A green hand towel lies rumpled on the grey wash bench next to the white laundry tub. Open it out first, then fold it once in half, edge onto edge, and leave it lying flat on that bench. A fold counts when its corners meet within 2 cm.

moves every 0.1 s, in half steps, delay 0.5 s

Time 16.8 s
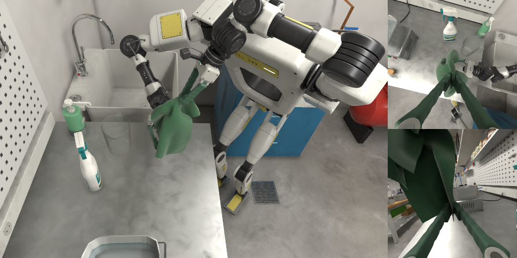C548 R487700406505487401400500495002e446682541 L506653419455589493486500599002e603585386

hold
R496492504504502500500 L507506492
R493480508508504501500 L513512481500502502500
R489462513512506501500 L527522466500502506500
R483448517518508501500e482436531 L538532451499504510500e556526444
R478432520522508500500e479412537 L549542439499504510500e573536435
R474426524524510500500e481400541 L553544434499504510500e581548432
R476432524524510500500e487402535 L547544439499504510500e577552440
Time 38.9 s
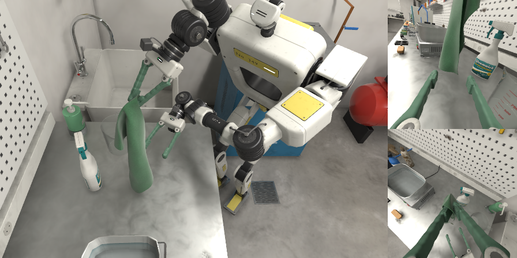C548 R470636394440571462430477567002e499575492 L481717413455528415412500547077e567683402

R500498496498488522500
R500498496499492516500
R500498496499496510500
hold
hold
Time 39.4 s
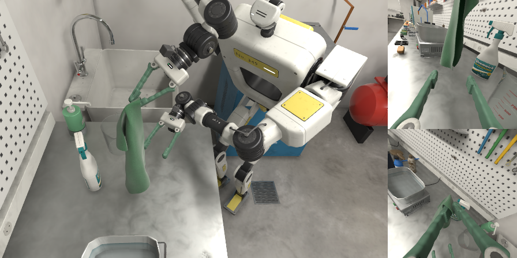C548 R470635392429552453430456557002e499575492 L481717413455528415412500547077e567683402

hold
hold
hold
hold
hold
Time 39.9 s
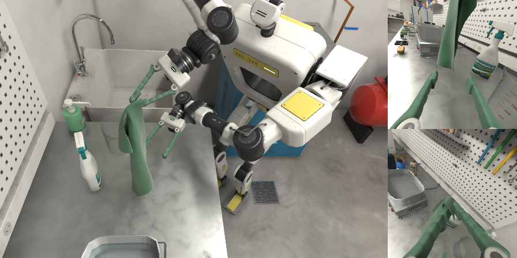C548 R470634391427546449432451554002e500575491 L481717413455528415412500547077e567683402

hold
hold
hold
hold
hold
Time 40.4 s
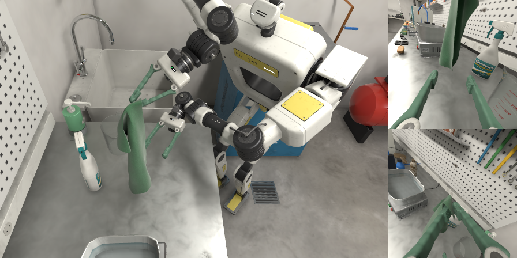C548 R470634391427546449432451555002e500575491 L481717413455528415412500547077e567683402

hold
hold
hold
hold
hold
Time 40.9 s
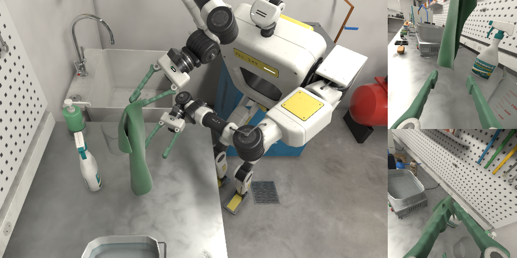C548 R470634391427546449432451555002e500575491 L481717413455528415412500547077e567683402

hold
hold
hold
hold
hold
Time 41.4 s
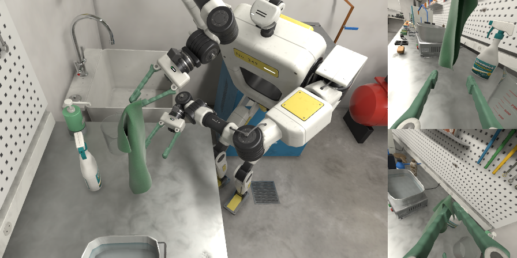C548 R470634391427546449432451555002e500575491 L481717413455528415412500547077e567683402

hold
hold
hold
hold
hold
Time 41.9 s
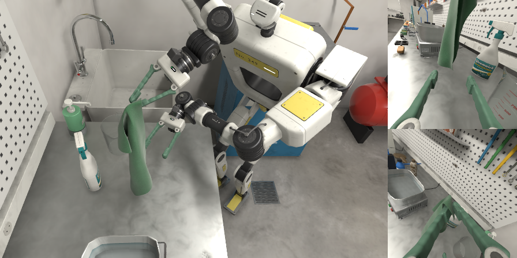C548 R470634391427546449432451555002e500575491 L481717413455528415412500547077e567683402

hold
hold
hold
hold
hold
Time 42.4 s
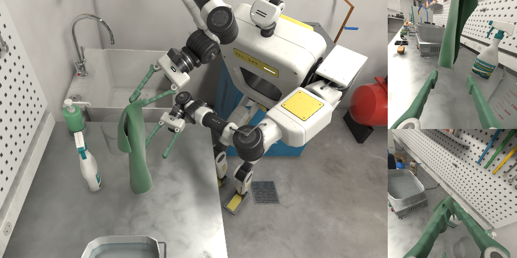C548 R470634391427546449432451555002e500575491 L481717413455528415412500547077e567683402

hold
hold
hold
hold
hold
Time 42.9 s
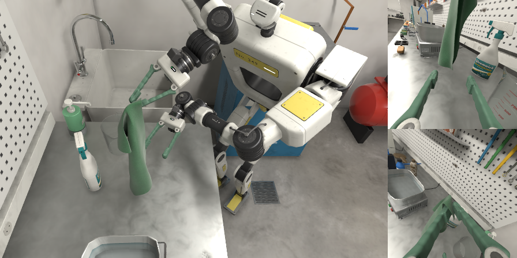C548 R470634391427546449432451555002e500575491 L481717413455528415412500547077e567683402

hold
hold
hold
hold
hold
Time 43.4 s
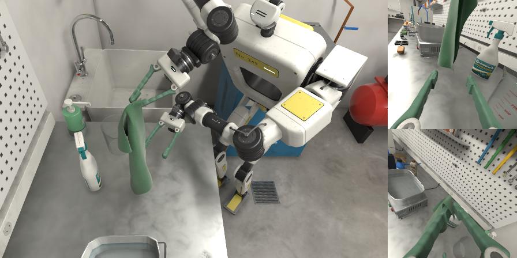C548 R470634391427546449432451555002e500575491 L481717413455528415412500547077e567683402

hold
hold
hold
hold
hold
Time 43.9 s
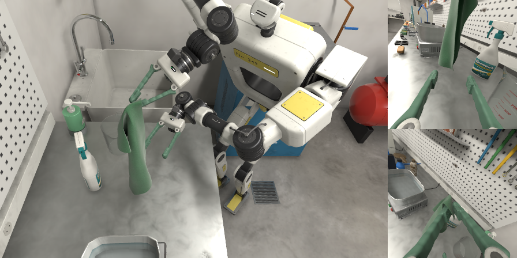C548 R470634391427546449432451555002e500575491 L481717413455528415412500547077e567683402

hold
hold
L498500498498498502497
L494500496496494502496
L490500493494490502500
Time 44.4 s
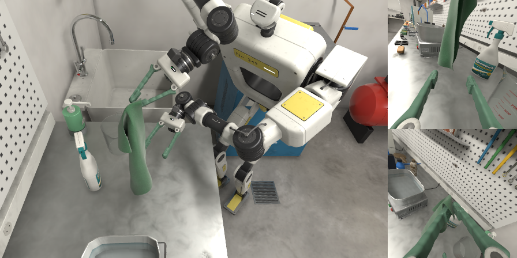C548 R470634391427546449432451555002e500575491 L481717413455528415412500547077e567683402

L489500491494488504500
L492500493
Le500508506
L500500500500500500500
L498500498498498500500
L492500493496492502497
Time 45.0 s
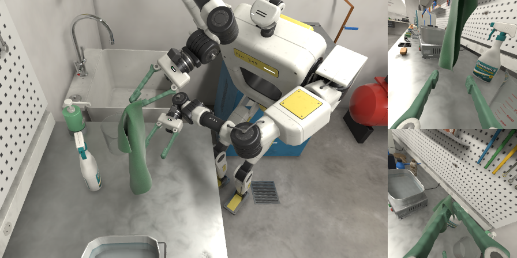C548 R470634391427546449432451555002e500575491 L479717412461523411409500540073e564683406

L491500491494490504500
L494500498496494502500e495508520
hold
L502500500500500500500
L500500498e500508504
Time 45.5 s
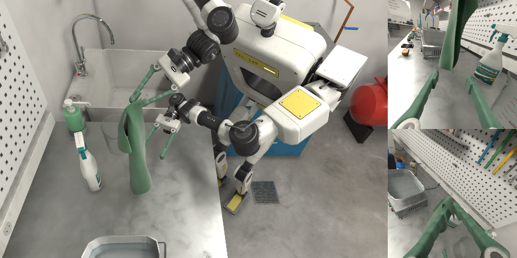C548 R470634391427546449432451555002e500575491 L478717411464521409407500537073e563684409

L496500498498496502500
L496500498
L496500500498498500500
L500500498
hold
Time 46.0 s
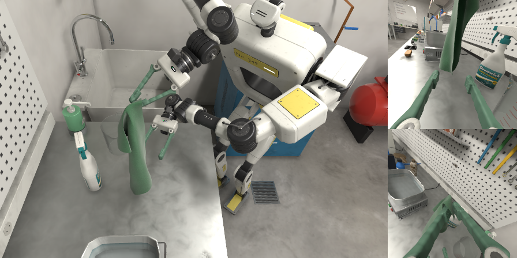C548 R470634391427546449432451555002e500575491 L477717410466519408406500534070e563685412

hold
hold
hold
hold
hold
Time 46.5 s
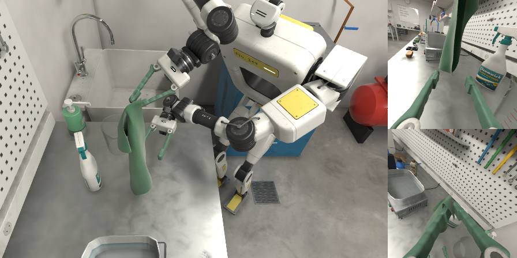C548 R470634391427546449432451555002e500575491 L477717410468517407405500532070e562685413

L498500494
L497500486500498500497
L496500476498496500500
L495500465498494502495
L491500455498494502500
L492502449498494500500
L493502453498494500500
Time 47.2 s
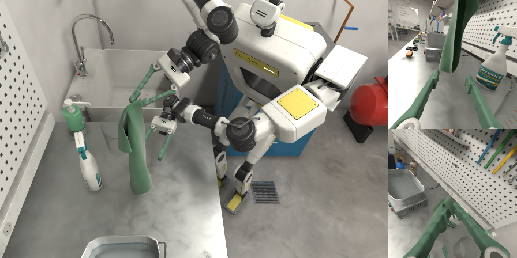C548 R470634391427546449432451555002e500575491 L476717408469517407405500532070e562685413

L493500461498494502500
L494500473
L497500484500498500460
L499500488500500500460
L497500492500500500460
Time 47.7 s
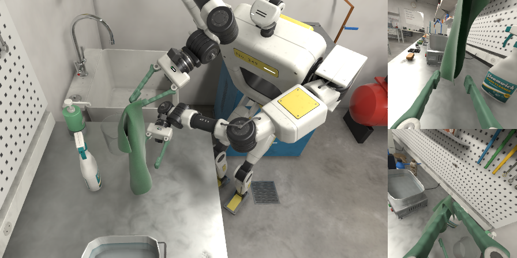C548 R470634391427546449432451555002e500575491 L475717397474515404403500526065e562683411

L498500496500500500460
L500500500500500500460
L500500500500500500468
hold
hold
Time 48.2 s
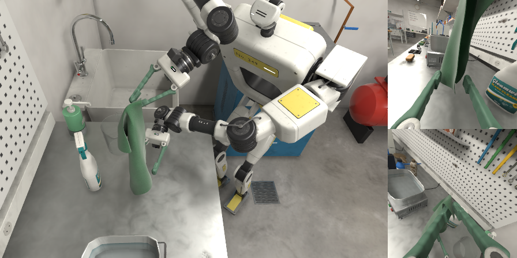C548 R470634391427546449432451555002e500575491 L473718391476514404403499524046e562683411

hold
hold
hold
hold
hold
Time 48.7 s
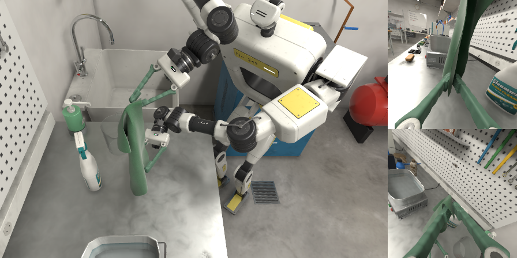C548 R470634391427546449432451555002e500575491 L473718391476514404403499524002e562683411

hold
hold
hold
hold
hold
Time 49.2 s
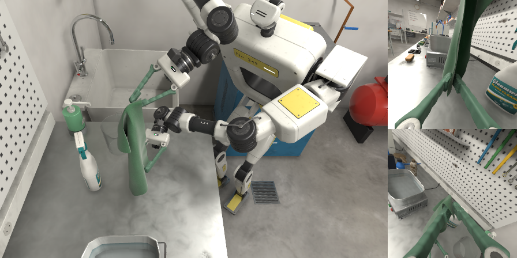C548 R470634391427546449432451555002e500575491 L473718391476514404403499524001e562683411

hold
hold
hold
hold
hold
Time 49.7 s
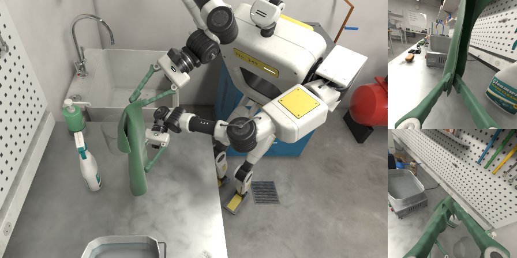C548 R470634391427546449432451555002e500575491 L473718391476514404403499524001e562683411

hold
hold
Le499504508
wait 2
R500502504500498500500 L502498498502502498500e500504500
R500502506502498498500 L502494496502504496500e507506490
R499504510504496496500 L502490494506508494500e514504471
R501508512506494494500 L505488490509512493500
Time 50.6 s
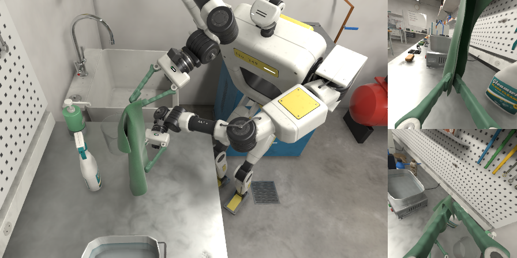C548 R470634391427546449432451555002e500575491 L473717391476514404403499524001e562683411

R501510518509492493500 L507482486511518489500
R500512522513492491500 L507480484509520485500
R500512522513492491500 L507478484507522481500
R498514522513490491500 L507478484505524480500
R498514522513490491500 L507476484502524478500
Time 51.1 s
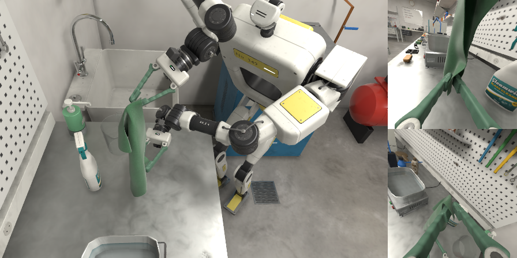C548 R470635393430549448429452551002e497575494 L474715390470520407405502531001e565684406

R500514524511492489500 L507476484498524478500
R500514524511492489500 L507476484494524477500
R500514524513492489500 L507476484490524477500
R500514524513492489500 L507474484486526477500
R500514522513492489500 L509476483484526479500
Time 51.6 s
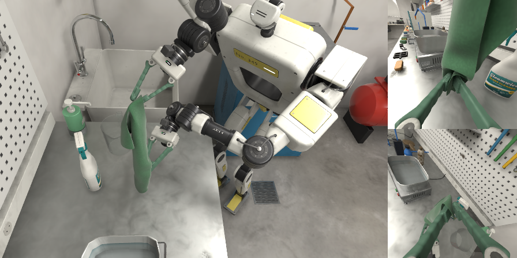C548 R470639399438560449421453539002e489575502 L476709386456532416415516551001e575687392

R500514522513492489500 L509476483483526481500
R500516524511492489500 L507478484485528483500
R500518524511492489500 L507480484487528483500
R498520524513492491500 L507482484489526481500
R498522522513492491500 L507486486496526480500e524492480
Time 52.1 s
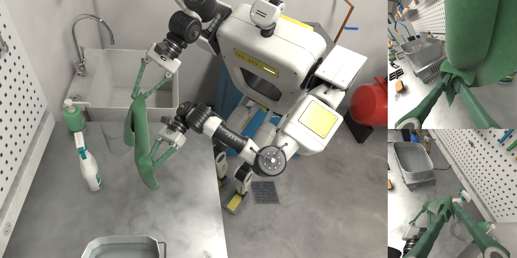C548 R470643406449571452414457528002e482576508 L478702382444535425436538566001e583687383

R500524524511490489500 L507488484498524480500
R500524524511490489500 L509488485498524480500
R498524524511492489500 L507490486498524478500
R500524524513492491500 L509488485498522478500e507476484
R500524524513490491500 L509488485498522478500e508460479
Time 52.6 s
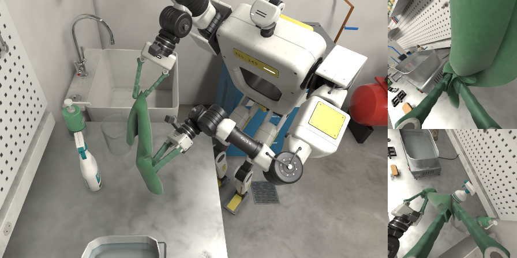C548 R470648412460581457409463517002e476578513 L481697378432538437462555575001e591682374

R500522522513492489500 L511488485496522478500e512448473
R500524524511492489500 L509488485496522478500e516438469
R500524524511492491500 L509488485496522478500e518434471
R500524524513492491500 L509488485496524478500e520434473
R500526524513492489500 L511490485496524480500e520436479
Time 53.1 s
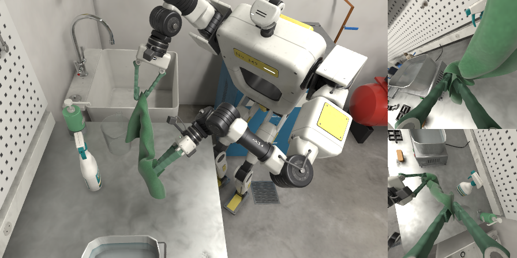C548 R470655419471588463404471505002e471582516 L483694374429551452492562578001e596676369

R500528524513492489500 L511492485496524480500e519440483
R500528524511492491500 L511492485498524480500e517440487
R500532524511492491500 L511496487500524478500e515442489
R500534526511490489500 L511500485500524478500e508446495
R498534526513490489500 L511498485498526478500e508446497
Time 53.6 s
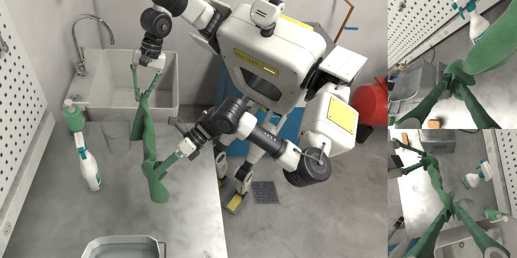C548 R470662426483594472402481495002e467585518 L486691369431563464521565573001e600659362

R498536524513492489500 L511500485498526478500e502444502
R500534522511492491500 L511498485498524478500e498446506
R500534524511492491500 L511500485498524478500e489446511
R500534526513492489500 L511500487496522478500e487444513
R500532526513490489500 L511496485496522480500e482442521
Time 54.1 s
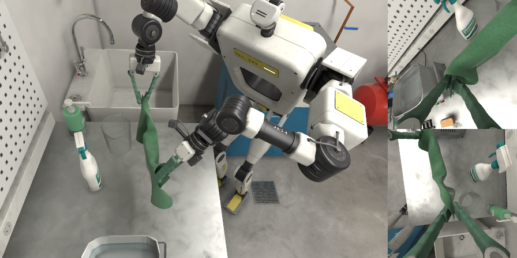C548 R470670432494598481401491485002e463590519 L489690365438576478550559563001e604643359

R500534524511490491500 L513498483496522480500e478450522
R500536524511492491500 L513500485494522479500e472450528
R500534524511494491500 L513502485492520479500e472454530
R498528520511494493500 L509498487493518483500e474456530
R499522516508494495500 L507498488495514486500e478462528
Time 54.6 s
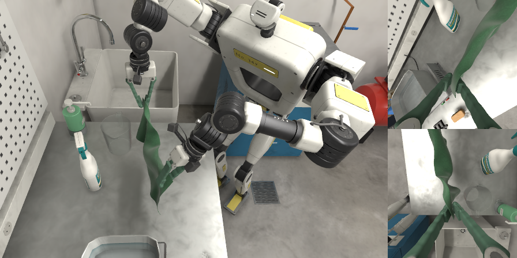C548 R470680439505600492403503477002e460594518 L492690361451586488574548548001e601628363

R501514510506496496500 L507498490495510490500
R501508508504498496500 L504498494496506494500
R500506504
L500500500
hold
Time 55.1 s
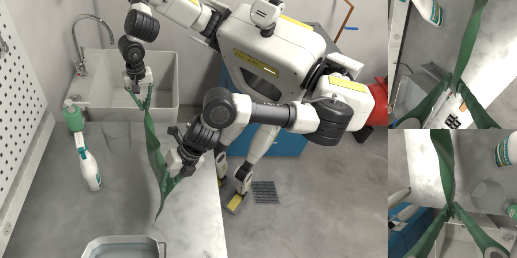C548 R470688445512599502405512472002e458598516 L495690357465593491588536531001e595616370

hold
hold
hold
hold
hold
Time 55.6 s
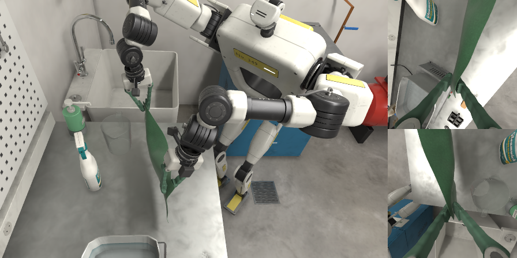C548 R470690446514599504405514471002e458599515 L496689356467594490590534528001e593615371

hold
hold
hold
hold
hold
